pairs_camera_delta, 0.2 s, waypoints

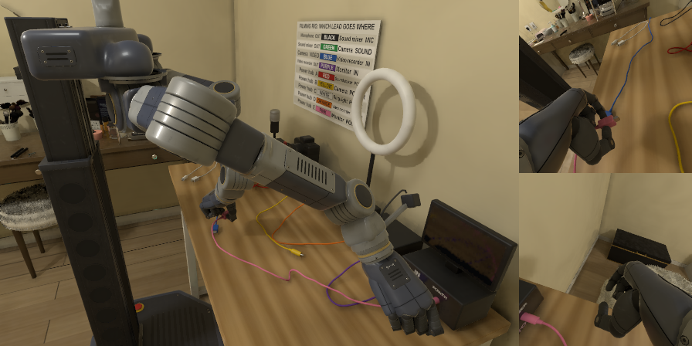R 272 255 552, 35 79 50, 30 41 -86, 11, tips 17 29 106, 17 65 108, 6 43 74, -10 40 66, -22 39 59. L -98 132 914, 15 80 58, 77 28 -58, 2, tips 17 -34 106, 19 -57 108, 6 -45 63, -10 -43 56, -22 -42 51. Base. Camera 567, 0 -91 -43

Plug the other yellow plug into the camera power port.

R: position x=+0 y=+0 z=+0 thumb thumb_x=+1 thumb_y=-1 thumb_z=+0 index index_x=+0 index_y=+0 index_z=+0 middle middle_x=+0 middle_y=+1 middle_z=+0 ring ring_x=+0 ring_y=+0 ring_z=+0 little little_x=+0 little_y=+0 little_z=-1 | L: position x=+2 y=+7 z=+3 rotation rx=-0.3 ry=+6.7 rz=+2.8 grip=-2 thumb thumb_x=+0 thumb_y=-4 thumb_z=-2 index index_x=+0 index_y=+7 index_z=-3 middle middle_x=+0 middle_y=+0 middle_z=+0 ring ring_x=+0 ring_y=+0 ring_z=+0 little little_x=+1 little_y=+1 little_z=+1 | base forward=+0 left=+0 turn_left=+0.0
